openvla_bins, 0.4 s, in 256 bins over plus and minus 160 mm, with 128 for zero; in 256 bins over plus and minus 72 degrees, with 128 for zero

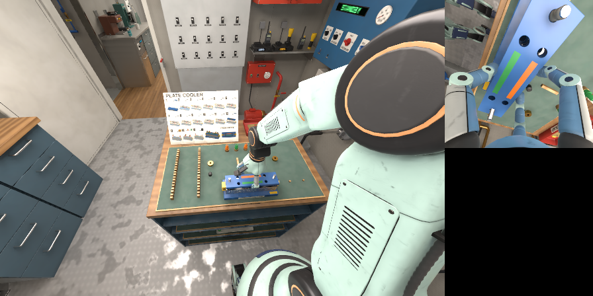R 127 129 657, 0 66 75, -9 -75 66, 66, tips 0 -46 147, 32 22 147, -32 22 147. Base. Head -5 49. Camera 680, 0 -66 -75

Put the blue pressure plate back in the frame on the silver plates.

128 134 134 128 128 128 92 128 128 128 128 128 128 128 128 128 128 128 128 128 128
